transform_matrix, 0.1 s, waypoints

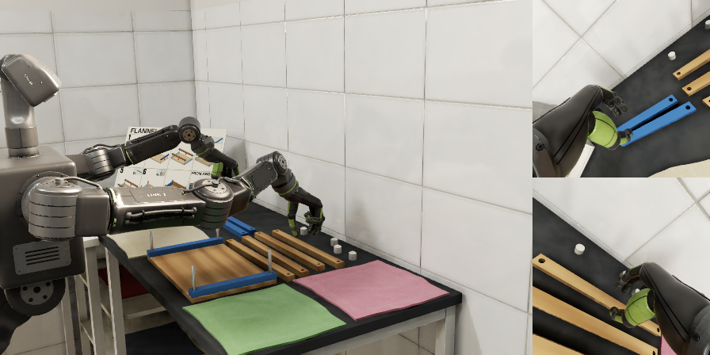R 708 -23 54, 0 0 -100, 100 -1 0, 34, tips 15 22 124, 24 71 125, 6 71 125, -10 40 66, -21 39 59. L 628 293 119, 0 -1 -100, -100 0 0, 31, tips 15 -24 124, 24 -70 126, 7 -70 125, -10 -40 66, -22 -39 59. Base. Camera -142 -1356 549, 47 86 -21, 87 -49 -3
right matrix: 0.011 1.000 -0.002 0.708 1.000 -0.011 0.000 -0.023 0.000 -0.002 -1.000 0.054; gripper: 0.034; thumb: 0.015 0.022 0.124; index: 0.024 0.071 0.125; middle: 0.006 0.071 0.125; ring: -0.010 0.040 0.066; little: -0.021 0.039 0.059
left matrix: -0.003 -1.000 0.000 0.628 -1.000 0.003 -0.005 0.293 0.005 0.000 -1.000 0.119; gripper: 0.031; thumb: 0.015 -0.024 0.124; index: 0.024 -0.070 0.126; middle: 0.007 -0.070 0.125; ring: -0.010 -0.040 0.066; little: -0.022 -0.039 0.059
base: 0.000 0.000 0.000

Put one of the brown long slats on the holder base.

right matrix: 0.012 1.000 0.003 0.707 1.000 -0.012 0.003 -0.025 0.003 0.003 -1.000 0.054; thumb: 0.015 0.022 0.125; index: 0.024 0.071 0.126; ring: -0.010 0.040 0.067; little: -0.021 0.039 0.060
left matrix: -0.003 -1.000 -0.001 0.629 -1.000 0.003 -0.005 0.290 0.005 0.001 -1.000 0.119; thumb: 0.015 -0.023 0.124; index: 0.023 -0.070 0.126; little: -0.021 -0.040 0.059
